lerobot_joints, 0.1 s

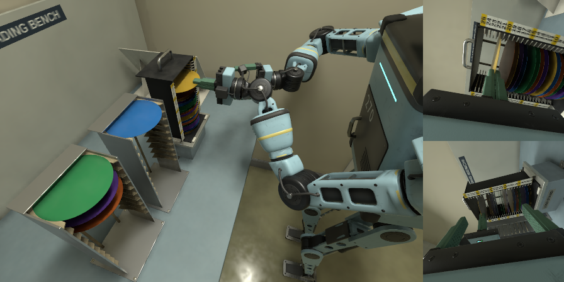R joints 75 55 -87 131 -27 -55 5, 505 -141 260, 93 37 0, 0 -1 -100, 110. L joints 50 -10 -40 95 -41 -61 -46, 613 -21 320, 100 -1 0, 0 0 -100, 0. Torso joints 500. Base. Camera 361 543 694, 24 -64 -73, -95 -31 -4
{"right_j1.pos": 75.1, "right_j2.pos": 55.2, "right_j3.pos": -87.1, "right_j4.pos": 130.8, "right_j5.pos": -27.1, "right_j6.pos": -54.6, "right_j7.pos": 5.1, "right_grip.pos": 100, "left_j1.pos": 50.0, "left_j2.pos": -9.8, "left_j3.pos": -40.0, "left_j4.pos": 95.1, "left_j5.pos": -41.4, "left_j6.pos": -61.2, "left_j7.pos": -45.7, "left_grip.pos": 0, "t1.pos": 499.7, "forward.pos": 0.0, "left.pos": 0.0, "turn_left.pos": 0.0}

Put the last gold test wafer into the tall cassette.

{"right_j1.pos": 75.1, "right_j2.pos": 55.2, "right_j3.pos": -87.1, "right_j4.pos": 130.9, "right_j5.pos": -27.2, "right_j6.pos": -54.6, "right_j7.pos": 5.1, "right_grip.pos": 100, "left_j1.pos": 51.5, "left_j2.pos": -9.9, "left_j3.pos": -39.2, "left_j4.pos": 92.1, "left_j5.pos": -41.0, "left_j6.pos": -59.4, "left_j7.pos": -44.7, "left_grip.pos": 0, "t1.pos": 499.7, "forward.pos": 0.0, "left.pos": 0.0, "turn_left.pos": 0.0}
